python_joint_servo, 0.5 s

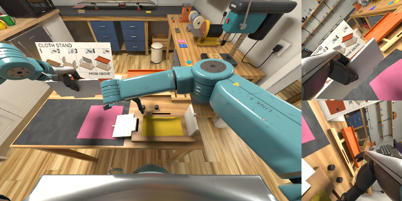R joints 90 -10 -100 85 48 -110 83, 455 36 104, 0 -48 -88, 100 -1 0, 96, tips 15 -26 115, 21 120 115, 4 120 117. L joints 96 79 -89 121 63 -64 49, 479 347 174, -1 0 -100, -100 0 1, 4, tips 16 -35 124, 24 -54 125, 6 -53 125. Torso joints 311. Base. Head 0 53. Camera 142 0 518, 60 0 -80, 0 -100 0
right.servo_j([1.569, -0.179, -1.740, 1.484, 0.833, -1.916, 1.453])
right.gripper.move(0.096)
right.move_thumb(0.015, -0.026, 0.115)
right.move_index(0.021, 0.120, 0.115)
right.move_middle(0.004, 0.120, 0.117)
left.servo_j([1.681, 1.372, -1.560, 2.119, 1.099, -1.117, 0.856])
left.gripper.move(0.004)
left.move_thumb(0.016, -0.035, 0.124)
left.move_index(0.024, -0.054, 0.125)
left.move_middle(0.006, -0.053, 0.125)
torso.move(0.311)
base.move(0.000, 0.000, 0.000)
head.move(0.001, 0.926)

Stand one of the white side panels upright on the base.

right.servo_j([1.569, -0.175, -1.740, 1.487, 0.832, -1.914, 1.453])
right.move_thumb(0.015, -0.026, 0.114)
right.move_middle(0.004, 0.121, 0.117)
left.servo_j([1.682, 1.368, -1.559, 2.118, 1.098, -1.120, 0.859])
left.gripper.move(0.000)
left.move_thumb(0.016, -0.045, 0.121)
left.move_index(0.023, -0.051, 0.124)
left.move_middle(0.006, -0.046, 0.122)
base.move(-0.077, 0.104, -0.003)
